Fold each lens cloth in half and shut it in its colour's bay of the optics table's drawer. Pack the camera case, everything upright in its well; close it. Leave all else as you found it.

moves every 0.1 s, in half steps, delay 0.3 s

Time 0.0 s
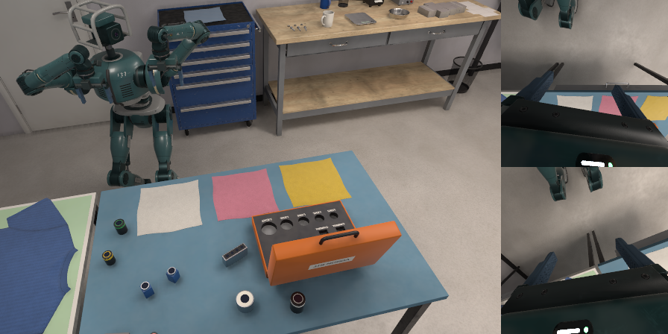C544 R331698567500600500600500497110e264677572 L410685575500600499600500498110e440653640

hold
L509508497498504498500
L521520494495510495494
L539534488491516490500
L549544484488522488495
L555552485486526487500
L557556485486528485496
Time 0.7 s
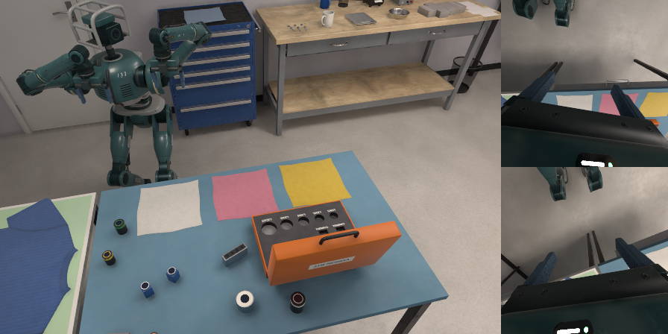C544 R331698567500600500600500497110e264677572 L415689573504600495600496491104e443657641

L558556484486528485500
L559556478486526485497
L559554478484526485500e535576510
L558550482484526485496e527570521
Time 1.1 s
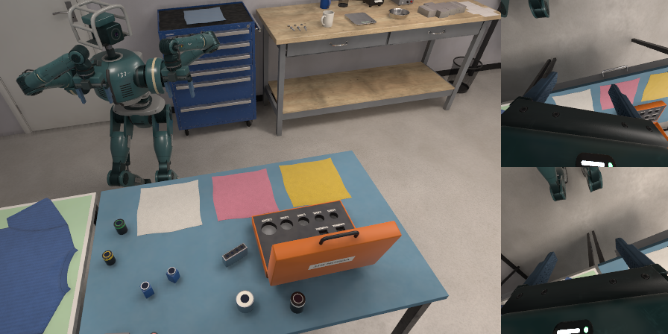C544 R331698567500600500600500497110e264677572 L427701570511598484595484473097e452670642

L555546485486526485500e520566526
L553544485487526483500e508542536
L552548482487526483497e497510552
L554550483486526485500
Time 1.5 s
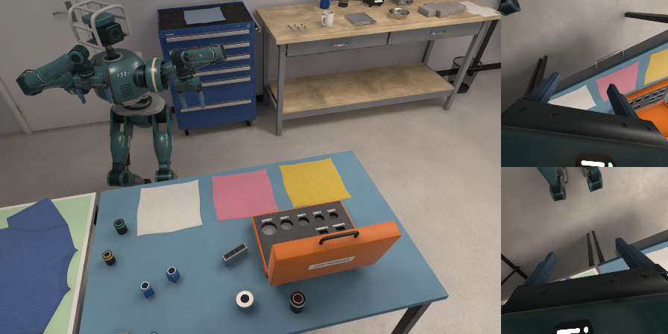C544 R331698567500600500600500497110e264677572 L439712565517594470586471457090e459686646

L556554483486526485496
L556556483486526485500
L555554485486526485496
L557550485486526485500
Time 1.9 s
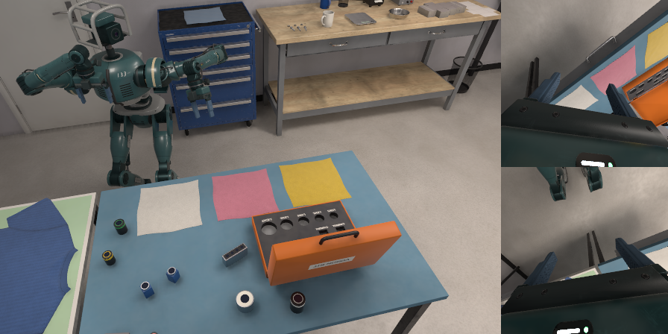C544 R331698567500600500600500497110e264677572 L450722561520588457572457445083e457687657

L555548485486526485497
L553550485486526485500
L551552484484526487496
L552554482484526487500
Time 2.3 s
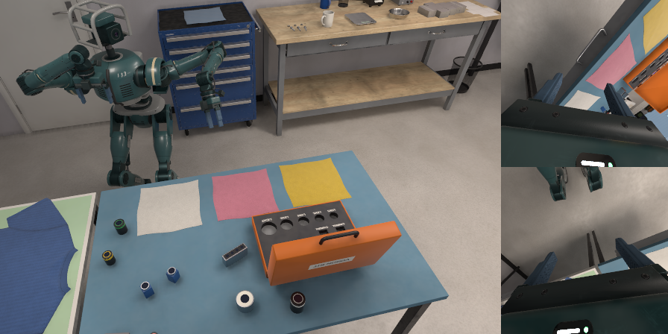C544 R331698567500600500600500497110e264677572 L461733557519581445555444437076e455687664

L546556481486524485496
L536562478487520483500
L529570474487516483497
L519576471487514483500
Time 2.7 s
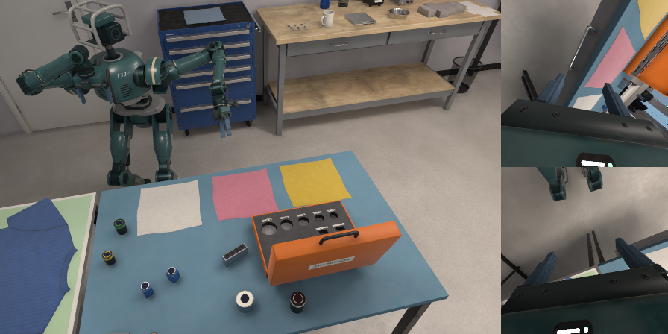C544 R331698567500600500600500497110e264677572 L472745553515573433536433435068e456689665

L513576472487512483496
L509576473486510485500
L506564479488508488500
L503544484491506490500
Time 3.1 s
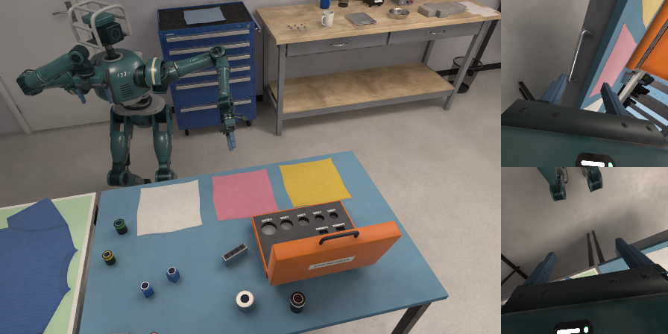C544 R331698567500600500600500497110e264677572 L476758548515565425522424439061e458692660

L499522492
hold
L500502500500500500500
hold
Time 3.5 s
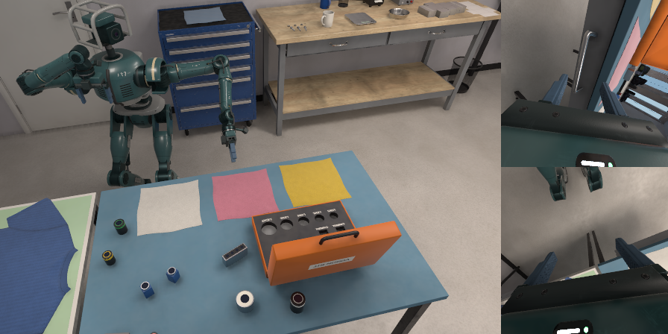C544 R331698567500600500600500497110e264677572 L477770544516557420512418444061e460703655

hold
L501508494494500497493
L504518487489500496483
L507522481484500497500
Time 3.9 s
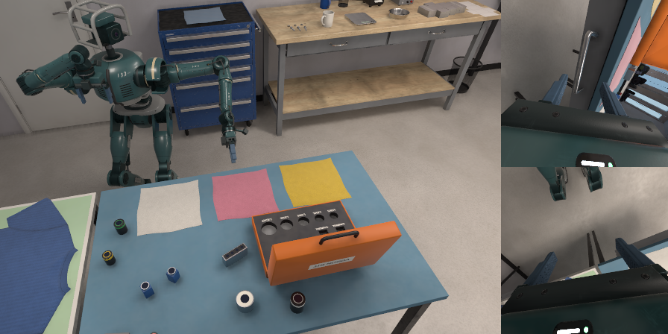C544 R331698567500600500600500497110e264677572 L477771544515557419512418444061e460703655

L509522483484500497500
L507522483486500498500
L502516486490500498500e496540497
L499508494e499510496
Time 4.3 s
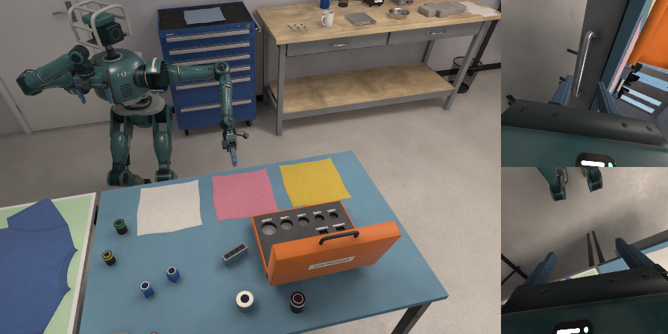C544 R331698567500600500600500497110e264677572 L478775541517549414510413452044e460715656

Le501494494
hold
Le503490494
hold
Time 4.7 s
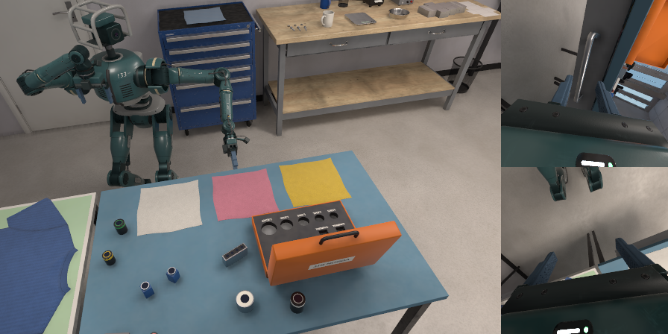C544 R331697567500600500600500497110e264676572 L478777539517545412509410456044e460719655

Le503486492
hold
Le503486492
hold
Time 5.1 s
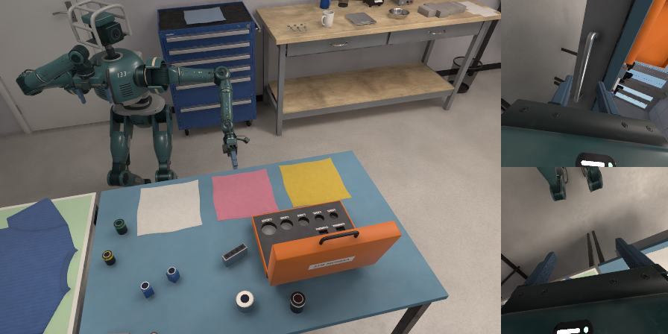C544 R331698567500600500600500497110e264677572 L478777539517545412509411456044e460718655

Le504484490
hold
Le504484490
hold
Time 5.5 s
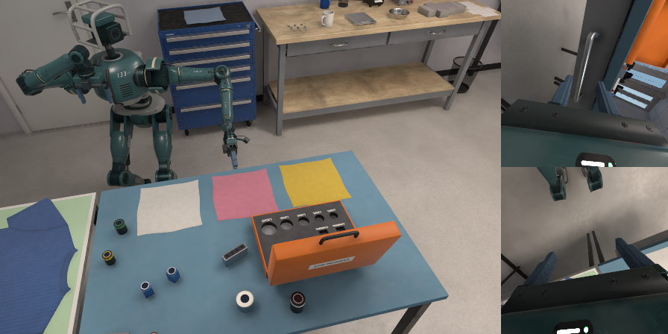C544 R331698567500600500600500497110e264677572 L478777539517545412509411456044e461714653

Le504484490
hold
Le504484489
hold
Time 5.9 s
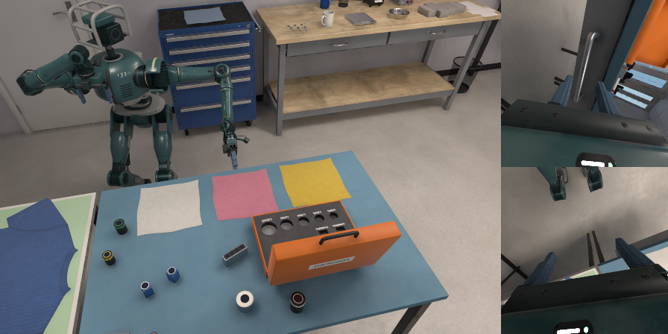C544 R331698567500600500600500497110e264677572 L478777539517545412509411456044e461712652

Re500498500 Le502482486
hold
Re500500500 Le502484488
hold
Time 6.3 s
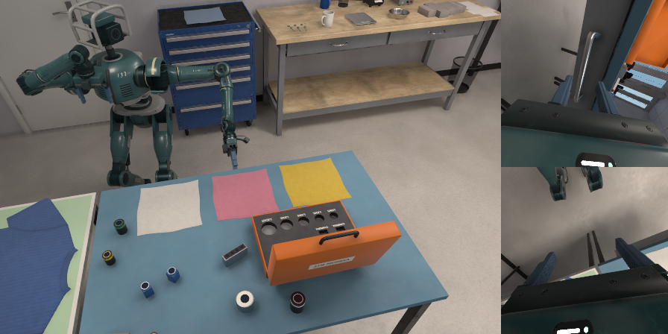C544 R331698567500600500600500497110e264677572 L478777539517545412509411456044e461709650

Re500500500 Le500484488
hold
Re500500500 Le500486488
hold
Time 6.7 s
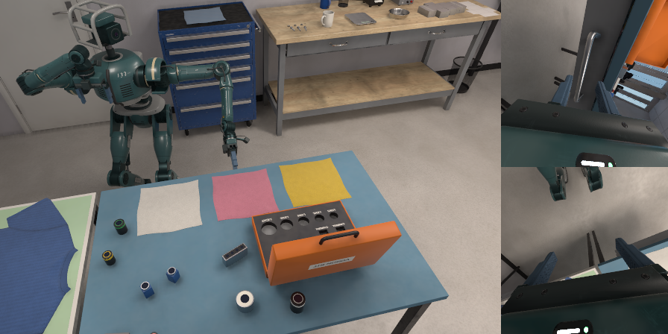C544 R331698567500600500600500497110e264677572 L478777539517544412509410456044e462706647

L501508492498500500496e499498482
L504518474494500499500
L506528463
L510524455
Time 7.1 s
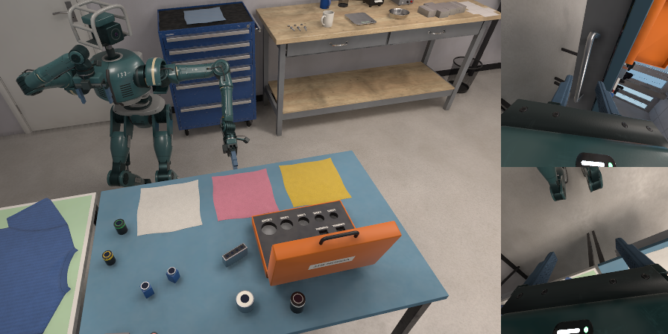C544 R331698567500600500600500497110e264677572 L479777538517544412509410457044e462704644

L509516461
L504512474
L504506487
hold
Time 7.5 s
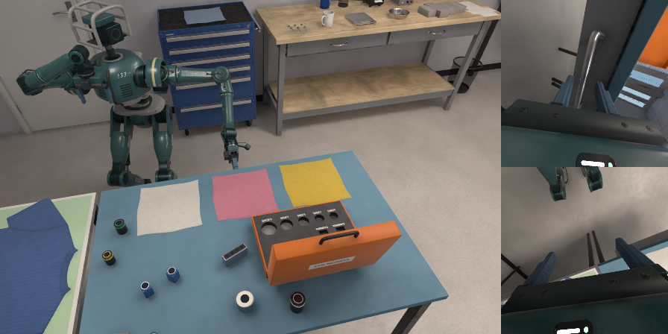C544 R331698567500600500600500497110e264677572 L480782530517542411509409458040e462710636

hold
hold
L500500500498500500460
hold
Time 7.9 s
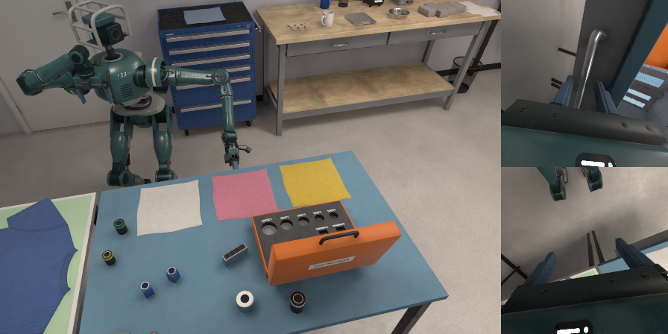C544 R331698567500600500600500497110e264677572 L481783528517542411509409458040e462711635

hold
hold
hold
hold
hold
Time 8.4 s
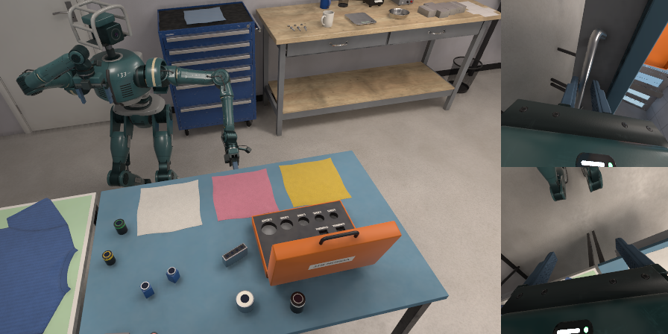C544 R331698567500600500600500497110e264677572 L480783528517542411509409459016e462711635

L500492498
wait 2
L498492510
L496492522
L493492539
L489494551
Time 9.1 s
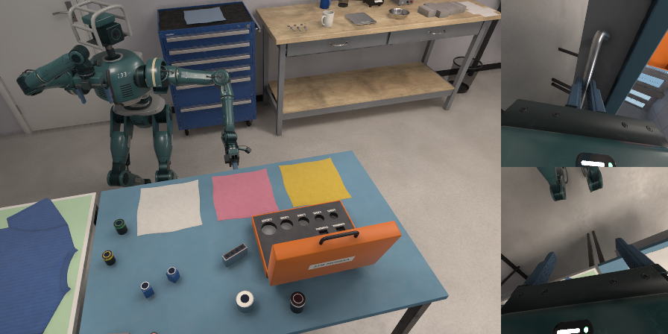C544 R331698566500600500600500497110e264677572 L480784529517542411509409459012e462711635

L489494553
L490494549
L488494547
L488496549
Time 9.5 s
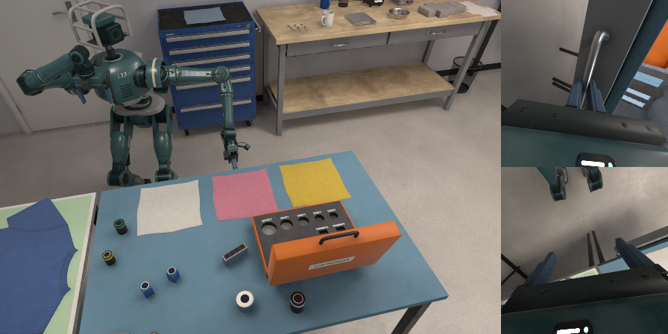C544 R331698567500600500600500497110e264677572 L479784538517542411509409459012e462707640

L488496549
L488494549
L488494549
L490494547
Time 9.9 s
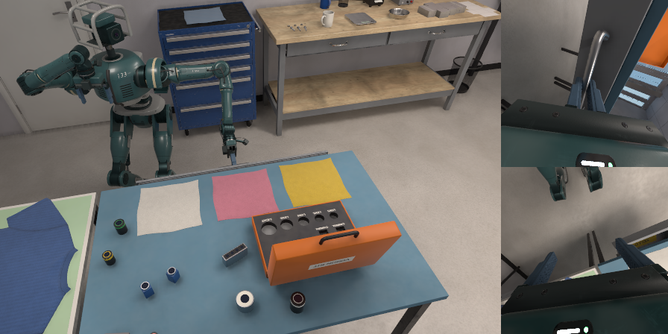C544 R331698567500600500600500497110e264677572 L476784548517542411509409459012e462702645

L490494547
L492494547
L490496549
L490496549
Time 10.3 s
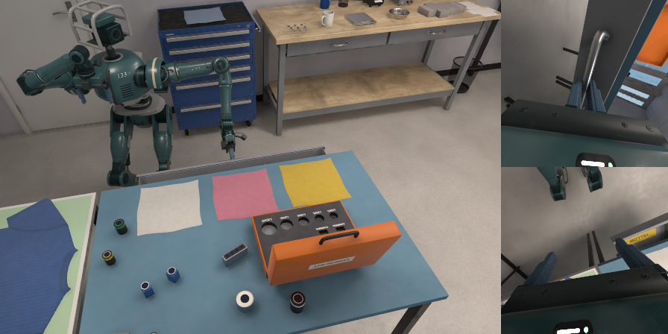C544 R331698566500600500600500497110e264677572 L475784556517542411509409459012e461699648

L489498551
L490498549
L490498549e494484521
L490498549
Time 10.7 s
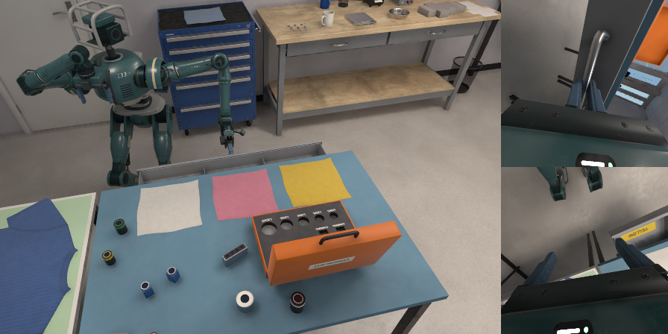C544 R331698567500600500600500497110e264677572 L472784567517542411509409459012e460694652

L488498549
L488498545
L490498533
L493498519
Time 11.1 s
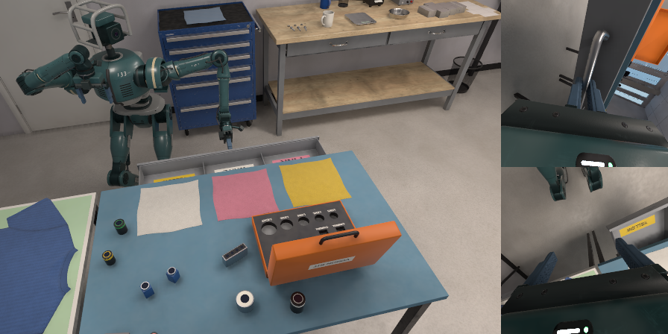C544 R331698567500600500600500497110e264677572 L470784577517541411509409460012e459691655

L496498510
hold
hold
hold
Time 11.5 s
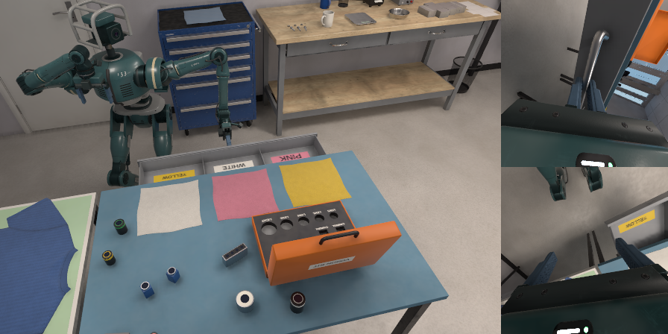C544 R331698567500600500600500497110e264677572 L469784582517541411509409460012e458690656

L494500509
L493500517
L491500527
L492500533
L492500535
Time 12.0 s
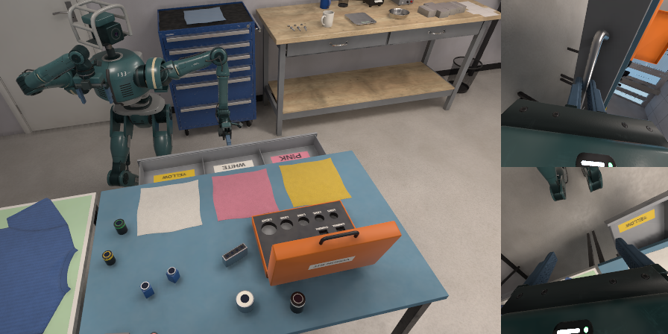C544 R331698567500600500600500497110e264677572 L469784583517541411509409460012e458690656

L492500533
L494500525
L497500518
hold
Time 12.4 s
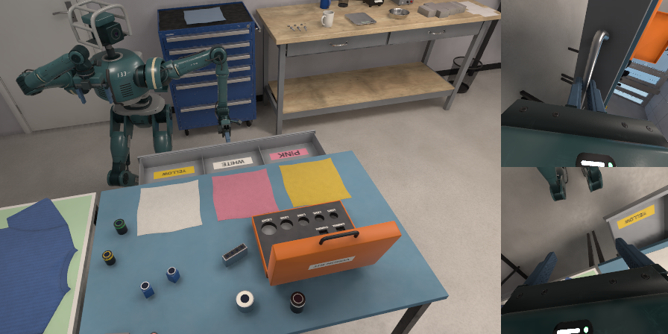C544 R331698567500600500600500497110e264677572 L468784590517541411509409460012e458688657

hold
hold
L500500502502500498528
hold
hold
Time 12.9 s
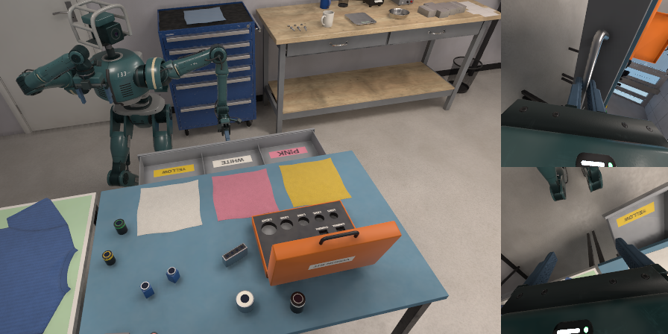C544 R331698567500600500600500497110e264677572 L467784592517541411509409460012e458688657

hold
hold
hold
hold
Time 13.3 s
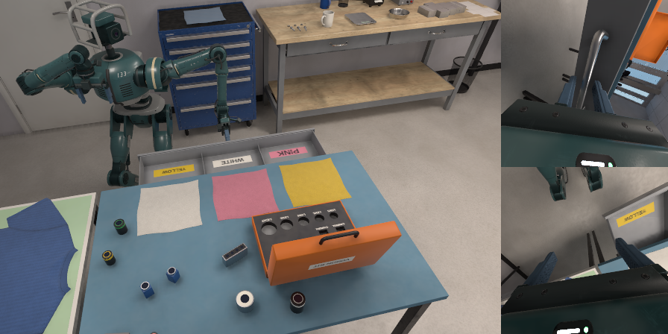C544 R331698567500600500600500497110e264677572 L467784592518542411508409459040e457687657

hold
R495506491500508500500 L498496510
R489512482500516500493e485496506 L495492519
R484520473500524500500e474490510 L495484528
R481522470500530500492e472486511 L495478532500500500505
R479524468500532500500e472484511 L498472526
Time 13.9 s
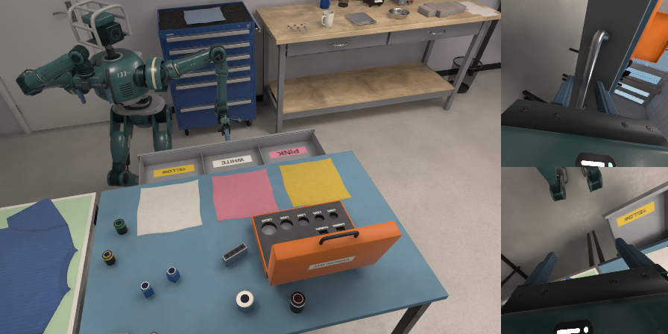C544 R330699565500600500600500493110e262677572 L467783593518542411508409459040e457686658

R477526466500532500496e472484511 L501470516502500500500
R477530466500532500500e474486512 L507464505504500501500
R477532466500534500496e476490512 L513460498504502499503
R476528465498534500500e479496506 L511460496504502499500
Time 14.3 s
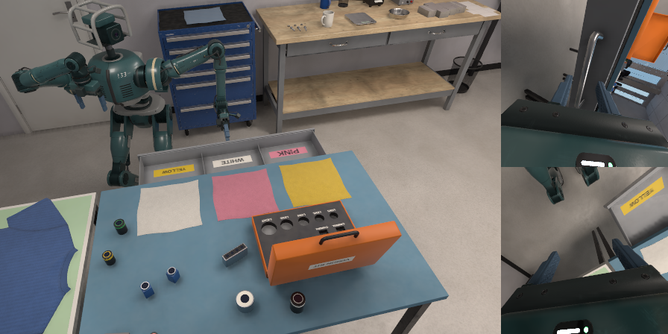C544 R326704559500600500596500472095e256673574 L466778599518542411508409458045e454680661

R476524465498532500495e482506501 L511458496504500499503
R476526463500532500500e484510497 L509458493504500501500
R476528461500532500496 L510458491504500501500
R478526464500532500500 L510458491504502499500
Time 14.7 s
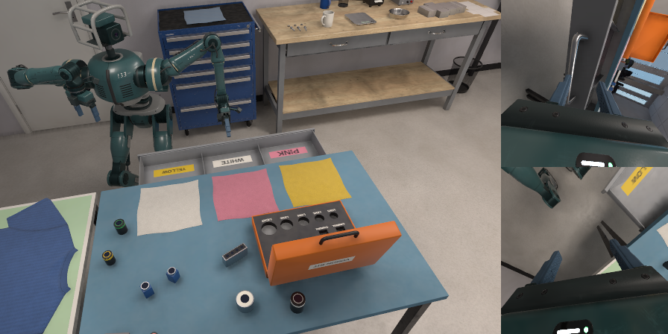C544 R321710551500600500586500449087e252673576 L468770599517545413507411455051e449671663

R477524466500534500496 L510460491504502499504
R479524466500534500500 L508462489504500501500
R482526464500532500496 L506464487504500501500
R480526462498532500500 L505464483
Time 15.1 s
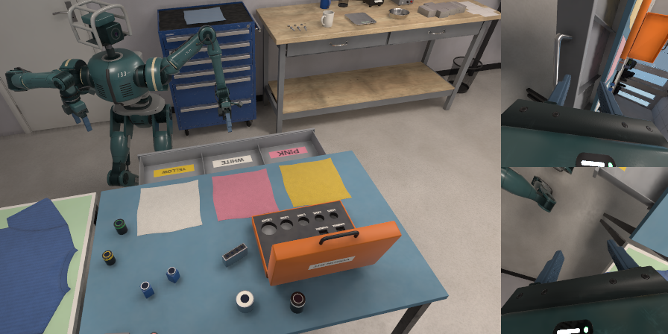C544 R317715543500600500571500430078e249675575 L470761597517548414507412452055e444663664

R480526464498532500495 L506464477
R480526464500532500500 L505466472502500500500
R477528466500532500496 L503470468
R477530466500534500500 L504470466
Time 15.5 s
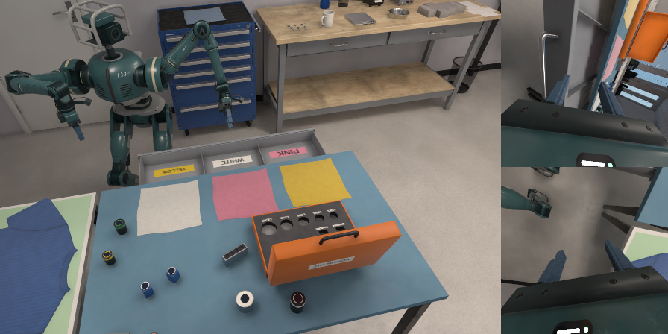C544 R313720537500600500555500416074e248677574 L472754595517550415507414450055e440658663

R477530466500534500496 L506470466500500500500
R477528466500532500500 L506470466502500500500
R478526464498532500496 L503470468
R480524464498532500500 L501470470
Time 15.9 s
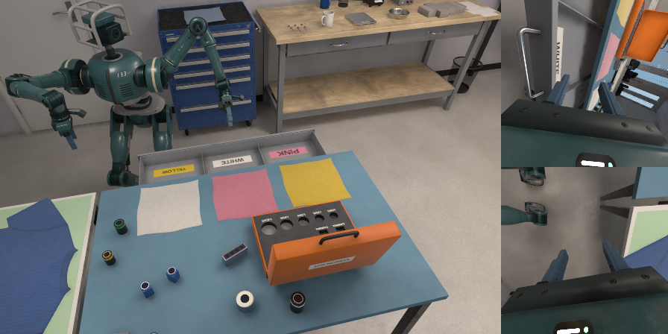C544 R308727528500600500529500404061e248681573 L473747587517551416507414449055e436653660

R481522466500530500500 L503472472502500500500
R488516478500522500500 L502480478
R492510486500514500500 L502488486
R495504495
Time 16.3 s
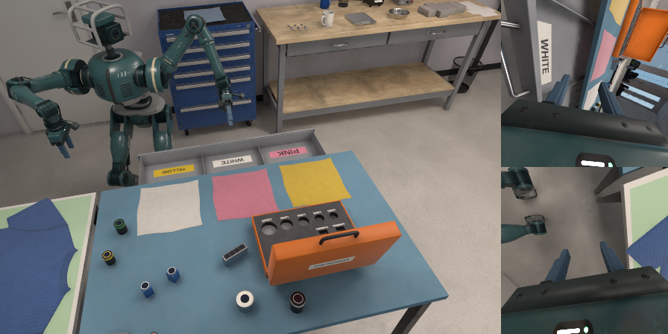C544 R303733520500600500506500400057e248684572 L473741580517552416507415448055e433650657

R498502498500500502503
hold
R502500500500500500495
hold
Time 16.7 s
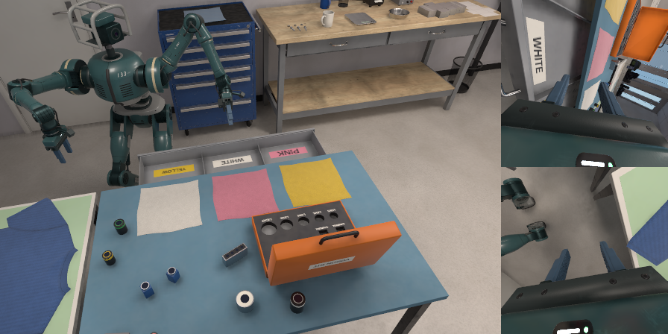C544 R301734518500600500497500400058e248685571 L474738578517553417507415447055e433649657

hold
hold
hold
L498502498
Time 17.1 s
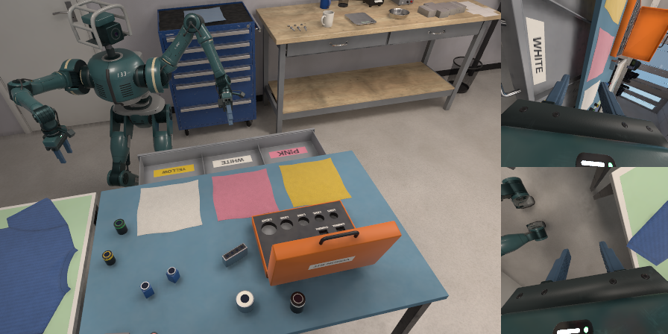C544 R301735517500600500497500400055e249685571 L474738578516553417507415448055e433649657

L495502493498502500500
L492504486494504501500
L491506482492506501500
L487508480492508501500
L482506475489510502500
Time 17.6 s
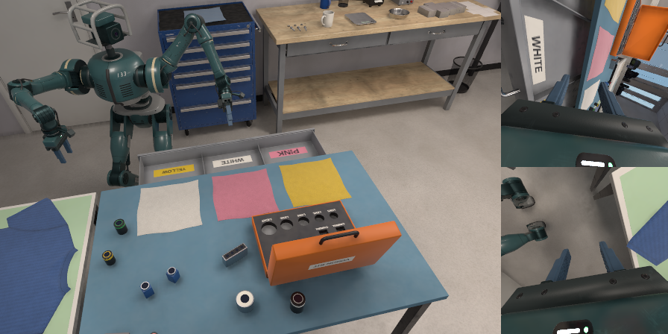C544 R301735517500600500497500400055e249685571 L473739576515551415507414449055e434650657

L479506468487510502500
L476508463486512502500
L473506459484512501500
L467504454480512501500
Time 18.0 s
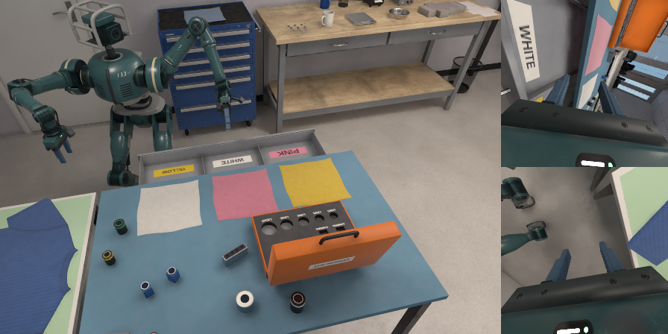C544 R301735517500600500497500400055e249685571 L469740571509545411505411456055e439655658

L464502449477514502500
L458500446475514502500
L455494444473514502500
L451490441471514501500
